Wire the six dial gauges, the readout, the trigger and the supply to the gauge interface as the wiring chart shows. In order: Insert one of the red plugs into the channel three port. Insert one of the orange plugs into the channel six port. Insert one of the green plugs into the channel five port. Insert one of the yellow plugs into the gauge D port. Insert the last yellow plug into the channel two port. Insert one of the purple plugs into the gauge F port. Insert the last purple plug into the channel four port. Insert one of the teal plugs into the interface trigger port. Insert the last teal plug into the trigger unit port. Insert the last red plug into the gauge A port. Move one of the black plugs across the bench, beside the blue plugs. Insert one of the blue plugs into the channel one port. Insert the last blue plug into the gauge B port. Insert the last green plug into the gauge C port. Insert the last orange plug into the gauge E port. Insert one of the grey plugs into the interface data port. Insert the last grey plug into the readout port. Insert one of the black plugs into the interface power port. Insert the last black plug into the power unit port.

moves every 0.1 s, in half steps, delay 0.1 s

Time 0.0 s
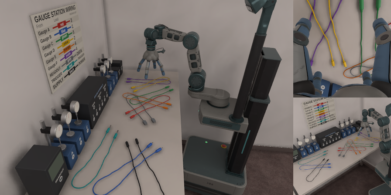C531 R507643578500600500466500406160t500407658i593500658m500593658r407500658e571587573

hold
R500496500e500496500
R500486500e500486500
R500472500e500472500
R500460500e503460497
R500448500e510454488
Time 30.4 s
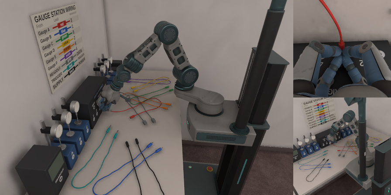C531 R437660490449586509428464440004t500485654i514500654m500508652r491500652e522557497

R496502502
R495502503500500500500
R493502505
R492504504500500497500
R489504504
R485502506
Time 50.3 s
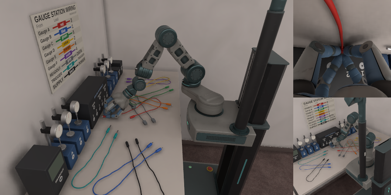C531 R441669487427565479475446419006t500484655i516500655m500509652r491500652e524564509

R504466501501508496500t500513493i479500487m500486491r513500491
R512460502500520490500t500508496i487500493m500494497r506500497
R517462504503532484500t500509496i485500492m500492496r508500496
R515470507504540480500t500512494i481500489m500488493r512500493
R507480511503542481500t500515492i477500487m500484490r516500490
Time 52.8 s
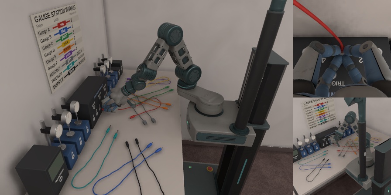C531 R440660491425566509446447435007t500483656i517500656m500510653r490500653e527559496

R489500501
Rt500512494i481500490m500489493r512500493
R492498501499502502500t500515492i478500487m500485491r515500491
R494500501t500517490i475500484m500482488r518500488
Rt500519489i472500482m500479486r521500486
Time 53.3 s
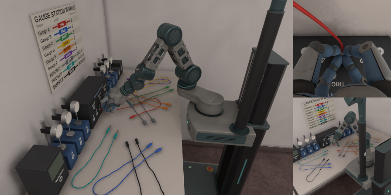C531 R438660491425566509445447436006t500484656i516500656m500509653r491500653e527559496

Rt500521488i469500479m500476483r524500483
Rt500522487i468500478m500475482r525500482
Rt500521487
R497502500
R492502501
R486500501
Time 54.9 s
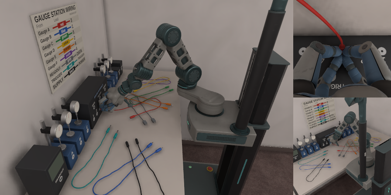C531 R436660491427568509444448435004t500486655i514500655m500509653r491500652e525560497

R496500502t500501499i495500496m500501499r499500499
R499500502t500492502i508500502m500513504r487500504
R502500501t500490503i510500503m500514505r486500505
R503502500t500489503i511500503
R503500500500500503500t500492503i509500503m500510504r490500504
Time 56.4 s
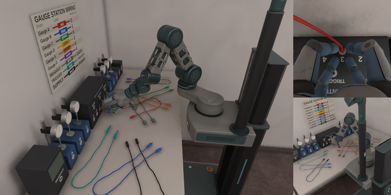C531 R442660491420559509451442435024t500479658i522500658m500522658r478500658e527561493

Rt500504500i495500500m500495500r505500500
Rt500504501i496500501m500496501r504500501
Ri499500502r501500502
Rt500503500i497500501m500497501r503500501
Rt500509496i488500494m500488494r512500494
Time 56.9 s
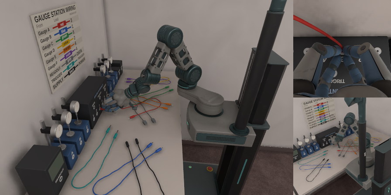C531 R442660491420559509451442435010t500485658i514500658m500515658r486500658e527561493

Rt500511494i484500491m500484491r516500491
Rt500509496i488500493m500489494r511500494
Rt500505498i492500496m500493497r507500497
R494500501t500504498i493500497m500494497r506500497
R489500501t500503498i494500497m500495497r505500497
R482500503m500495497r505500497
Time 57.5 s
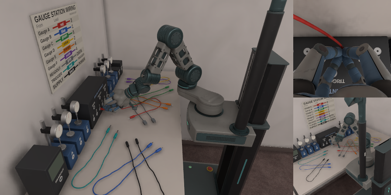C531 R442660491420559509450443435003t500489657i511500656m500511656r489500656e527561493

R478500505
R473498504
R471498504
R471498504
Rm500495498
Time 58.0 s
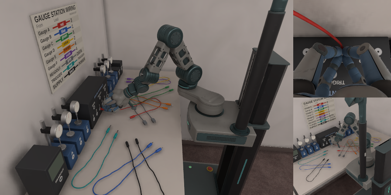C531 R441660491421561509449444435005t500487657i513500657m500511656r489500656e526561494

Rt500507498i491500496m500494497r506500497
Rt500507497i489500495m500493496r508500496
Rt500508497i488500495m500492496r509500496
Rt500509496i487500494m500491495r510500495
R475500505i485500493m500490494r511500494
R473500504t500510495i484500492m500489494r512500493
R471500504t500511494i483500491m500488493r513500492
Rt500512494i482500491m500487493r514500492
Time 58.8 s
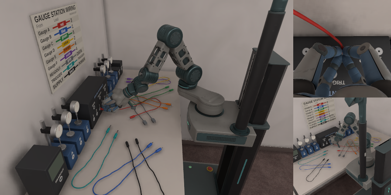C531 R440660491421561509449444435004t500487657i513500657m500510655r490500656e526561494

R471500504t500513494i481500490m500486492r515500492
Rt500513493i480500489m500485491r516500490
Rt500514493i479500488m500484490r517500490
Rt500515492i478500487m500483489r518500489
Rr517500489
R476500504t500509495i485500492m500490494r510500493
R482500503t500498499i499500498m500503500r496500499
R493502502t500490500i509500500m500513502r487500501
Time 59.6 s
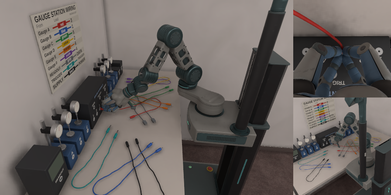C531 R440660491421560509450443435003t500487657i513500657m500510655r491500656e526561495

R507500501t500489501i511500501m500513502r487500502
R516496500t500489502i512500502
R520488498t500496501i506500501
R528478497500502500500t500500501i501500500
R537472497500508500500t500501500
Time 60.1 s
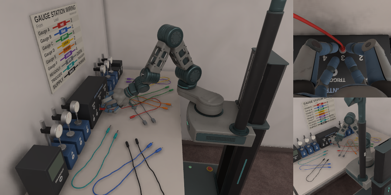C531 R443658491420559509450442435029t500475658i525500658m500523657r477500657e530559495

R547474497501524498500e538488485
R554480501500540497500e532500467
R556490505500556497500e515510447
R553498508500568497500e492514431
R552504507498572496500e478516430
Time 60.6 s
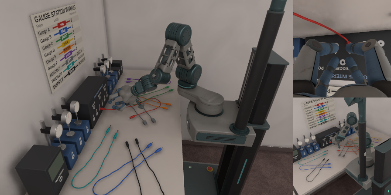C531 R456653492428561534431443455028t500476658i524500657m500523657r477500657e536558485

R550504505498574496500
R549502510500574497500
R546500510498574499500
R543502507497574497500
R542502509497574497500
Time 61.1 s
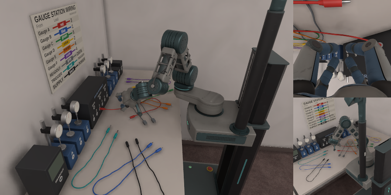C531 R469654495460563566417444502028t500476658i524500657m500523657r477500657e530562473

R542500509497574497500
R541500510498574499500
R542502512497574500500
R542502512497574500500
R541500513496572499500
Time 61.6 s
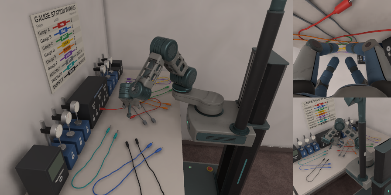C531 R481654498509566575436446555028t500476658i524500657m500523657r477500657e517568468

R541500513497572500500e457506521
R543502514497572500500e465502533
R544500513496572502500e476498551
R544500513497572503500e489498566
R544500516497572503500
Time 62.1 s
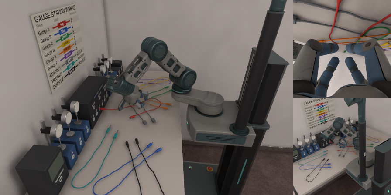C531 R495654501555569548491448585028t500476658i524500657m500523657r477500657e507569479

R544500516497572503500
R547498518497572503500
R551500516497570503500
R557504516496568505500
R570514519498562506500
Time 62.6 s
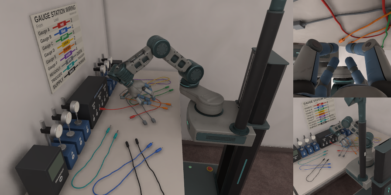C531 R508654503571571505546449573028t500476658i524500657m500523657r477500657e519578503

R583522522498556506500e592544558
R581530518499542504500e599542540
R569532513501530506500e587538520
R542528506500516503500e555530506
R519520503500506500500
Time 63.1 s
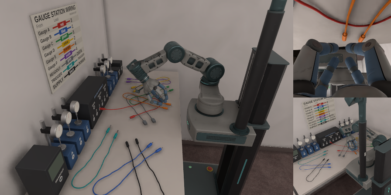C531 R526660507564574479572453550028t500476658i524500657m500523657r477500657e537587511

R506510502500502500500
R502504501
hold
hold
R499510502
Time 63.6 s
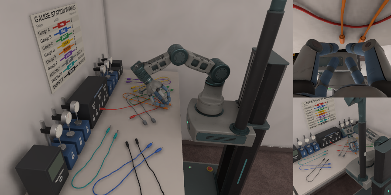C531 R528663507563574477574453548028t500476658i524500657m500523657r477500657e541589512

R499522502500498500500
R500530500e507532495
R498532499502498501500e511532493
R500524500e509526495
R499514502e507514498
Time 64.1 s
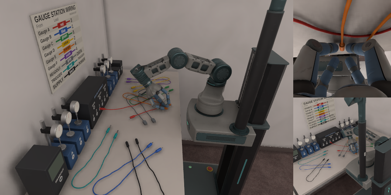C531 R528669507563575478573453549026t500478657i522500657m500523657r477500657e541596511

R500510503
Rt500496502i504500502
R502508501500500500500t500495502
Rt500494503i506500503
Rt500495502m500494500r505500500
Rt500497501i503500501m500498499r502500499
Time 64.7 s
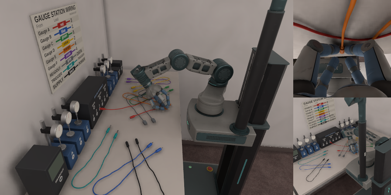C531 R527669507562575477574454549024t500480656i520500656m500523657r477500657e542596511

Rt500501500i498500500m500495498r505500498
Ri496500499m500495497r505500497
Rt500501500r505500498
Rt500501500i497500499
hold
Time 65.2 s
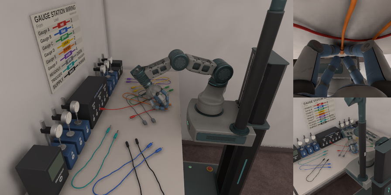C531 R527669507562575478574453549015t500482655i519500655m500516654r485500654e542596511

hold
Rt500506497i489500494m500491495r509500495
Rt500514493i477500487m500479488r520500488
Rt500520488i469500479m500473481r526500481
R502500501i470500480m500478484r522500484
R502494501
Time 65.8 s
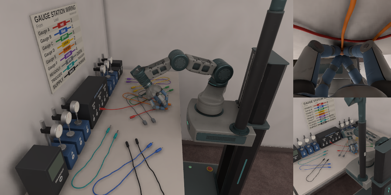C531 R527670508562575478574453549006t500484654i516500654m500509651r491500651e542597511

R500484500t500516491i474500483m500482487r518500487
R497468500500494500500t500511495i481500490m500489494r511500494
R489456501500486500500t500505498i489500495m500497499r503500499
R478446505500470500500t500506498
R465442508500456500500m500495497r505500497
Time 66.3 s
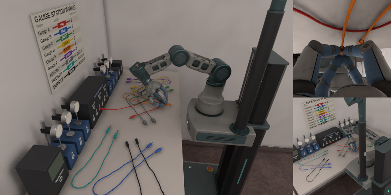C531 R526662508564575482570453554008t500483655i517500655m500510652r490500652e542590511

R457442508500444500500t500509496i486500493m500492496r508500496
R453446510502440501500t500512494i481500490m500488493r512500493
R454452509502442501500t500515492i478500487m500484490r516500490
R459462505500446500500t500517491i474500484m500481488r519500488
R462468505500448500500t500518489i473500481m500478484r522500484
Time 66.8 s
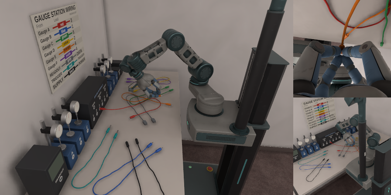C531 R514647512563576517532454583006t500484655i514500654m500509652r491500652e531564506

R458474507502442501500t500519488i472500480m500477483r523500483
R454480509502434501500
R453490510503428500500i474500481
R450496513503426500500
R447500513503426500500
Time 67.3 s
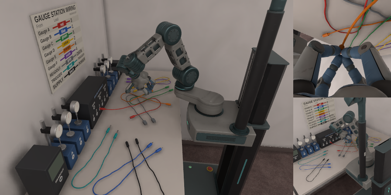C531 R501643515542577549481455587007t500483655i511500653m500509652r492500652e525556492

R447500513502426501500
R449500515502426501500
R449498515500428500500
R448498516500428500500
R448500516499428502500
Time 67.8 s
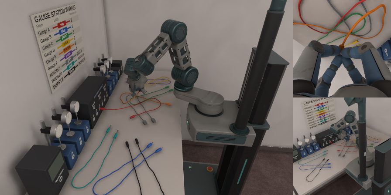C531 R486643519503577564431455557007t500483655i511500653m500509652r492500652e533553492

R449500518499428502500
R449500518499428502500
R448502516500428500500
R449504518500426500500
R449514518499426502500
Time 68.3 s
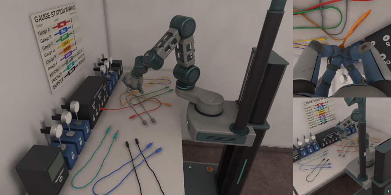C531 R472644522467577554411456509007t500483655i511500653m500509652r492500652e542551501

R449526518497428500500
R448536519498428499500
R446540518499428502500
R448540519499432502500
R449538520497440500500
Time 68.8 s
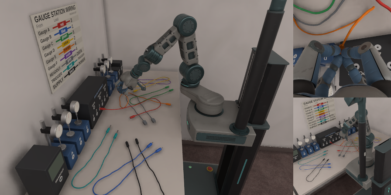C531 R458652525442578523423456453007t500483655i511500653m500509652r492500652e547551512

R451532519499454502500
R454526514499472502500
R465518510499486502500
R476510506
R489504504t500520488i477500483m500478484r521500484
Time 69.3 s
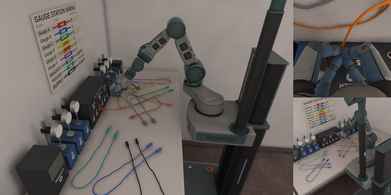C531 R446660528437578504440455433007t500483655i511500653m500509652r492500652e537557521

Rt500515493i484500490m500485491r514500491
Rt500509496i492500495m500493496r506500496
Rt500508496i493500496m500495497r505500497
hold
hold
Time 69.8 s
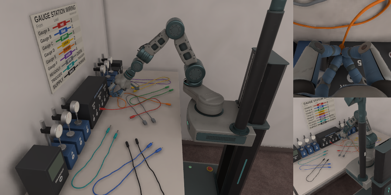C531 R445660528437578504441455433008t500483655i512500654m500510653r490500652e536557522

R498500499501498498500
R498498499500496497500
R497498497499494494500
R496498499498494493500
R495498496498494493500
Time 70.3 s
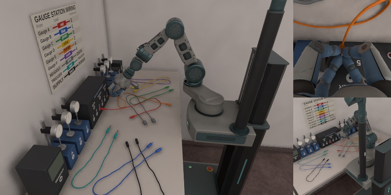C531 R445660527440580501441457431008t500483655i512500654m500510653r490500652e536557522

R495498496498494496500
R494500498500496497500
R492500501
R489500501
R490500502
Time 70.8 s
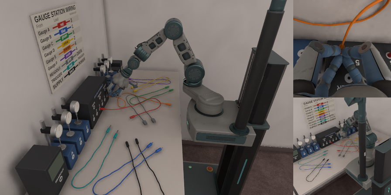C531 R443660527442582499442458430008t500483655i512500654m500510653r490500652e534558523

R492498501
R494498501t500510495i489500493m500490494r509500494
Rt500512494i485500491m500486492r513500492
Rt500515492i481500488m500483489r516500489
Rt500518489i477500484m500479485r520500486
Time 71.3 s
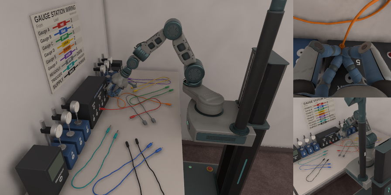C531 R442659527442582499442458430007t500483655i512500653m500510652r491500652e534558523

R499500502501500508500t500521488i474500481m500476483r523500483
R500500500499500517500
R502498501500502526500
R500498503500502528500t500521487
R499500502500500526500m500475482r523500483
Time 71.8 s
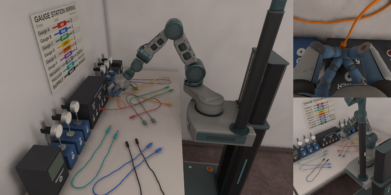C531 R442659527430571499449449430001t500489653i509500652m500510652r492500652e535558524

R502502501499500520500t500515490i476500483
R496500502500500513500t500496505i506500506m500505505r494500506
R490500500
R484500500t500498503i504500505r495500505
R486500501t500502499i498500499m500497499r502500499
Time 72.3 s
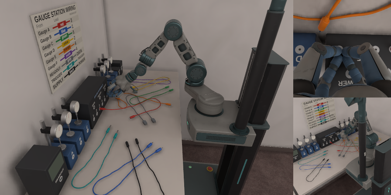C531 R441659527423564499454445430008t500485657i514500657m500513656r489500656e534560525

R484498500t500513493i481500489m500483490r516500491
Rt500521487i470500479m500472481r527500481
Rt500518489i473500481r525500483
R499502502500500500500t500511494i482500489m500483490r516500490
Rt500505498i492500495m500492496r507500496
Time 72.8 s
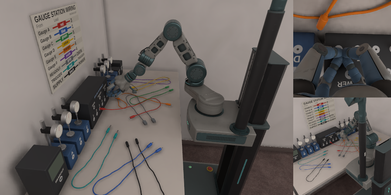C531 R440659527424564499455444430001t500490655i509500655m500510654r492500654e534560524

Rt500498501i501500500m500501501r498500501
R497500500i502500500m500502501r497500501
Rt500499500m500502501
Rm500502500
Rt500498500i502500500m500504501r495500501
Rt500493501i507500501m500510502r490500502
Rt500490501i511500502m500513503r486500503
